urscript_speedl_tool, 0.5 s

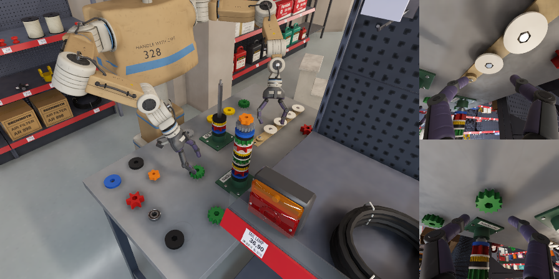R -46 694 692, 49 87 -8, 16 0 99, 69, tips 0 -43 146, 0 42 147. L 277 692 946, -3 87 -50, 100 1 -4, 74, tips 0 46 146, 0 -45 147. Base. Camera 754, 0 65 76, 100 -1 0

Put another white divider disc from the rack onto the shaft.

speedl(in_tool([0.000, 0.000, 0.000, 0.00, 0.00, 0.00]), a=5) # right
rq_move(115) # right
set_thumb([0.000, 0.000, 0.000]) # right
set_index([0.000, 0.000, 0.000]) # right
speedl(in_tool([0.027, 0.002, 0.056, 0.00, 0.00, 0.00]), a=5) # left
rq_move(104) # left
set_thumb([0.000, 0.000, 0.000]) # left
set_index([0.000, 0.000, 0.000]) # left
set_base([0.000, 0.000, 0.000])
